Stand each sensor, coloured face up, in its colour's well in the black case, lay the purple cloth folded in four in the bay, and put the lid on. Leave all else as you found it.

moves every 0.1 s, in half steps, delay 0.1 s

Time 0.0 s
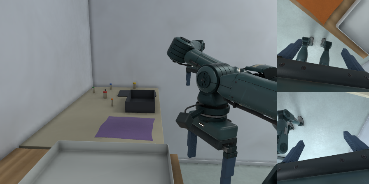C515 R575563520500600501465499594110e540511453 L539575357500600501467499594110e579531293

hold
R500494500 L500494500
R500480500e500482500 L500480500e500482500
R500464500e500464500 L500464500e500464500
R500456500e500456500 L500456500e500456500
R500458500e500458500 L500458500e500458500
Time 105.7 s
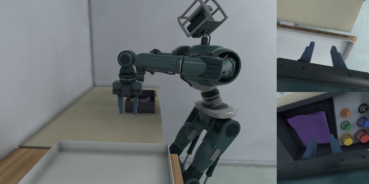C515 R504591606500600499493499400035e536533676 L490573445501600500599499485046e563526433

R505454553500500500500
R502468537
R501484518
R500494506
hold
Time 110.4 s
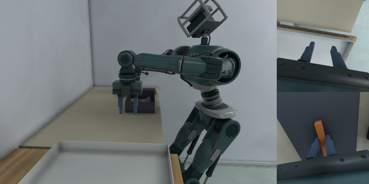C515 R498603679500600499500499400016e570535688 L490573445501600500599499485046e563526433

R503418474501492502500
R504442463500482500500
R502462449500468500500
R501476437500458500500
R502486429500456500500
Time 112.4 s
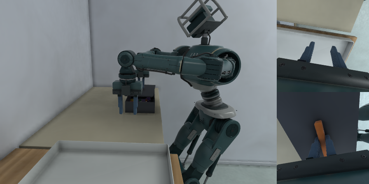C515 R505585606501600500599499488016e534531675 L490573445501600500599499485046e563526433

R501520489
hold
hold
hold
R501498498498500499500
R505500494494500493500
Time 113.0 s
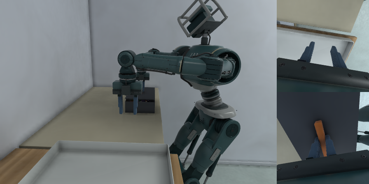C515 R505589602501600500600499493016e530532673 L490573445501600500599499485046e563526433

R505502494496500493500
R503506497
R501508498
R500506500
R499504502
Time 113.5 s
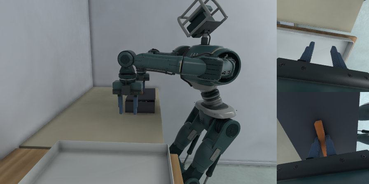C515 R506591601505600498600495493016e530533673 L490573445501600500599499485046e563526433

R497500505
R493498506
R492498509
R492498509
R495500506
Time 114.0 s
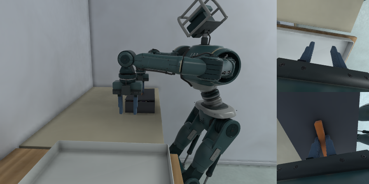C515 R505591602505600498600495494016e531533673 L490573445501600500599499485046e563526433

R497504503501500504500
R499508502504500507500
R498510501504500507500
R500510500
R500508500
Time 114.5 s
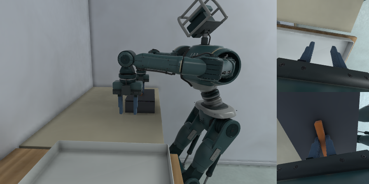C515 R505592603502600499600498494016e531533673 L491573445501600500599499485046e563526433

R500506500
hold
hold
R500498500500500500500
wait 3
R500500500500500500518
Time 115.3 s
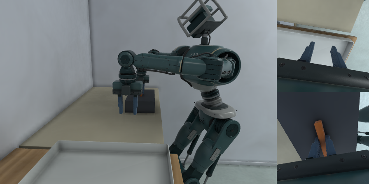C515 R505594603501600500600499494016e531534673 L490573445501600500599499485046e563526433

hold
hold
hold
R500496500
R500480500
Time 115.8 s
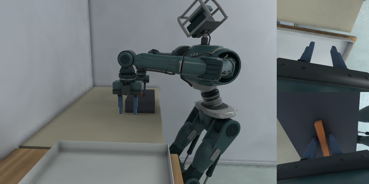C515 R505593603501600500600499494034e531534673 L490573445501600500599499485046e563526433

R500458500
R505432503
R512416505
R521414507
R524422505
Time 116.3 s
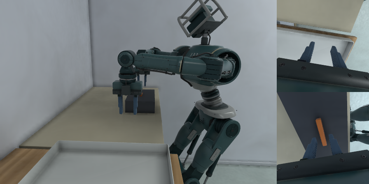C515 R507577603501600500600499494034e532530674 L491573445501600500599499485046e563526433

R522440504
R518460503
R509482504
R502496501
hold
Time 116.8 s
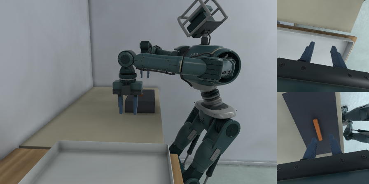C515 R511565604501600500600499494034e534527675 L491573445501600500599499485046e563526433

hold
hold
hold
hold
hold
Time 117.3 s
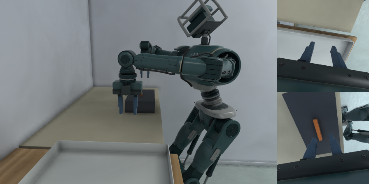C515 R511565604501600500600499494034e533527675 L490573445501600500599499485046e563526433

hold
hold
hold
hold
hold
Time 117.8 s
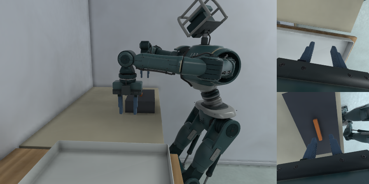C515 R511565604501600500600499494034e533527675 L490573445501600500599499485046e563526433

done
